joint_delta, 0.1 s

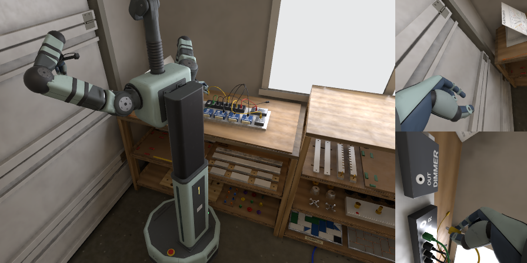R joints 113 45 -2 106 69 22 14, 235 -593 144, -65 -35 -68, 46 -89 3, 1, tips 15 30 104, 13 50 106, 5 38 52, -8 36 47. L joints 163 56 56 114 69 -25 -49, 435 245 502, 0 0 -100, -93 36 0, 11, tips 13 -23 105, 13 -56 105, 5 -36 62, -8 -34 55. Torso joints 840. Base. Camera -792 718 996, 53 -61 -58, -77 -64 -3

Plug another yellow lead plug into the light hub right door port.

R419488528469485498518499t500510497i502489497m500500500r500500500 L500500500500500500500499t500501499i500500500m500500500r500500499 B500500500
